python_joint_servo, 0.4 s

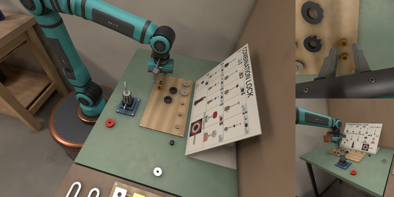R joints 23 -11 115 0 76 -105, 500 -183 67, -1 0 -100, -99 14 1, 29. Camera 406 -769 655, 4 63 -78, 100 -6 0
arm.servo_j([0.395, -0.189, 2.008, -0.002, 1.330, -1.829])
arm.gripper.move(0.029)

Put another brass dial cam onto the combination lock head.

arm.servo_j([0.391, -0.179, 2.052, 0.003, 1.271, -1.827])
